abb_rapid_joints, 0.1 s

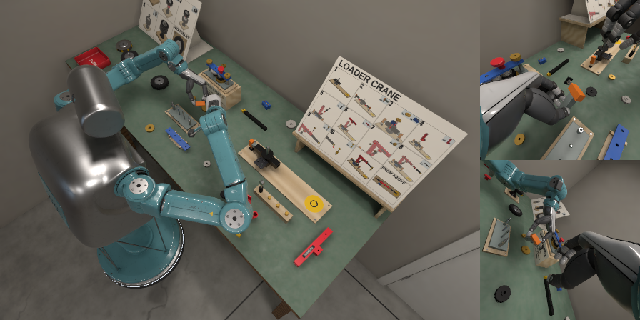R joints 101 60 -49 126 88 -66 11, 505 -151 195, 34 18 -92, 52 78 34, 34, tips 15 22 124, 24 71 125, 6 71 125. L joints 90 24 -49 100 82 -88 55, 522 7 113, -42 -41 -81, -87 44 23, 10, tips 16 -36 123, 24 -61 124, 7 -61 124. Torso joints 149. Base. Camera 77 -740 1043, 35 39 -85, 74 -68 0
T_ROB_R: MoveAbsJ [100.6,60.0,-49.5,126.1,88.1,-65.9,11.1], vmax, fine, tool0;
T_ROB_R: g_MoveTo 34.0;
T_ROB_R: Set_thumb [14.7,22.3,124.4];
T_ROB_R: Set_index [23.6,71.4,125.0];
T_ROB_R: Set_middle [6.2,71.2,125.2];
T_ROB_L: MoveAbsJ [89.7,24.0,-48.5,99.8,82.2,-87.5,55.4], vmax, fine, tool0;
T_ROB_L: g_MoveTo 10.1;
T_ROB_L: Set_thumb [16.1,-36.2,122.9];
T_ROB_L: Set_index [24.3,-61.2,124.4];
T_ROB_L: Set_middle [6.7,-61.5,124.2];
Set_torso [148.7];
Set_base [0.0,0.0,0.0];

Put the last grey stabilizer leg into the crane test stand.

T_ROB_R: MoveAbsJ [100.7,60.0,-49.3,126.1,88.3,-65.9,11.1], vmax, fine, tool0;
T_ROB_R: g_MoveTo 34.2;
T_ROB_R: Set_thumb [14.8,22.2,124.4];
T_ROB_R: Set_index [23.6,70.6,124.9];
T_ROB_R: Set_middle [7.0,70.8,125.1];
T_ROB_L: MoveAbsJ [91.4,18.0,-50.8,94.1,82.3,-88.7,64.1], vmax, fine, tool0;
T_ROB_L: g_MoveTo 0.0;
T_ROB_L: Set_thumb [18.1,-59.3,112.9];
T_ROB_L: Set_index [22.0,-49.4,119.7];
T_ROB_L: Set_middle [5.8,-50.4,119.2];
Set_torso [147.7];
Set_base [0.0,-0.1,0.0];
